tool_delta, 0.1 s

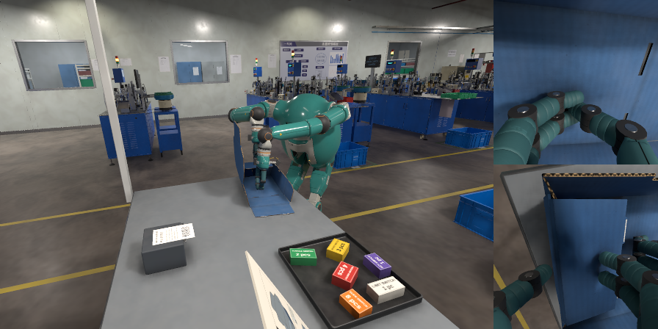R 37 412 1231, -4 97 -23, 16 -22 -96, 50, tips 0 -35 145, 12 33 148, -12 32 147. L 46 487 1079, -12 98 -15, 18 -12 -98, 0, tips 0 1 142, 12 0 143, -12 -1 145. Base. Camera 1304, -1 33 94, 100 3 0

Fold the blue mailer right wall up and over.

R499499510505499500498t500499500i500496502m500500500 L502500515501501500500t500481488i500513494m500516491 B500500500
